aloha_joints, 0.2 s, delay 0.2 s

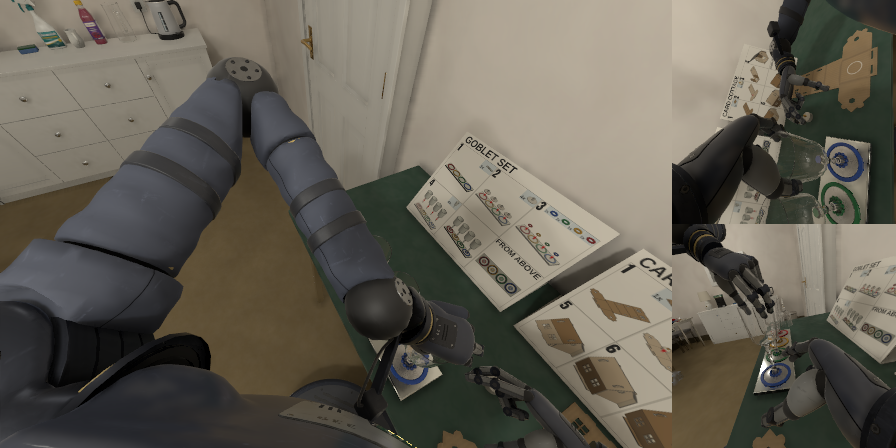R joints -49 34 21 121 114 -62 -40, 225 -215 115, -19 78 -59, 88 40 24, 92, tips 15 -7 124, 24 101 126, 6 100 126, -10 40 66, -21 39 59. L joints 100 9 -112 137 36 -55 55, 281 -91 212, 31 -2 -95, -1 100 -2, 69, tips 15 -6 125, 24 -89 126, 6 -90 125, -10 -43 56, -22 -42 51. Torso joints 745. Base. Head 20 51. Camera 121 26 670, 59 21 -78, 34 -94 0
[1.743, 0.152, -1.958, 2.392, 0.631, -0.957, 0.962, 0.72, 0.015, -0.006, 0.125, 0.024, -0.089, 0.126, 0.006, -0.090, 0.125, -0.010, -0.043, 0.056, -0.022, -0.042, 0.051, -0.862, 0.596, 0.361, 2.116, 1.985, -1.078, -0.696, 0.96, 0.015, -0.007, 0.124, 0.024, 0.101, 0.126, 0.006, 0.100, 0.126, -0.010, 0.040, 0.066, -0.021, 0.039, 0.059, 0.745, 0.000, 0.000, 0.000, 0.350, 0.897]

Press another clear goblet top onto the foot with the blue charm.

[1.734, 0.151, -1.964, 2.389, 0.620, -0.958, 0.962, 0.56, 0.017, -0.038, 0.120, 0.022, -0.074, 0.126, 0.007, -0.074, 0.123, -0.010, -0.042, 0.056, -0.021, -0.042, 0.051, -0.862, 0.596, 0.361, 2.116, 1.985, -1.077, -0.696, 0.96, 0.015, -0.007, 0.124, 0.023, 0.100, 0.126, 0.006, 0.100, 0.126, -0.010, 0.040, 0.066, -0.021, 0.039, 0.059, 0.745, 0.000, 0.000, 0.000, 0.347, 0.897]
